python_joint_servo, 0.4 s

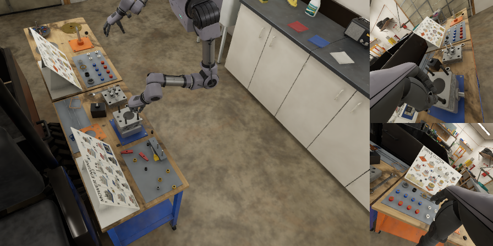R joints -47 66 120 11 -33 57, 338 -440 237, 0 0 -100, 100 0 0, 96, tips 15 -12 123, 26 105 124, 5 106 125, -16 106 122, -40 102 103. L joints -14 7 119 29 -75 -38, 370 226 181, 0 0 -100, -75 66 0, 4, tips 15 -37 124, 21 -55 124, 5 -58 125, -12 -43 56, -28 -40 51. Torso joints 694. Base. Camera 566 1137 1256, -30 -55 -78, -92 38 9
right.servo_j([-0.812, 1.151, 2.094, 0.190, -0.577, 0.989])
right.gripper.move(0.096)
right.move_thumb(0.015, -0.012, 0.123)
right.move_index(0.026, 0.105, 0.124)
right.move_middle(0.005, 0.106, 0.125)
right.move_ring(-0.016, 0.106, 0.122)
right.move_little(-0.040, 0.102, 0.103)
left.servo_j([-0.248, 0.115, 2.081, 0.506, -1.312, -0.663])
left.gripper.move(0.004)
left.move_thumb(0.015, -0.037, 0.124)
left.move_index(0.021, -0.055, 0.124)
left.move_middle(0.005, -0.058, 0.125)
left.move_ring(-0.012, -0.043, 0.056)
left.move_little(-0.028, -0.040, 0.051)
torso.move(0.694)
base.move(0.000, 0.000, 0.000)

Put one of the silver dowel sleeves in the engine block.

right.servo_j([-0.811, 1.149, 2.094, 0.191, -0.578, 0.986])
left.servo_j([-0.252, 0.111, 2.030, 0.509, -1.266, -0.692])
left.gripper.move(0.000)
left.move_thumb(0.017, -0.052, 0.118)
left.move_index(0.021, -0.050, 0.123)
left.move_middle(0.005, -0.049, 0.121)
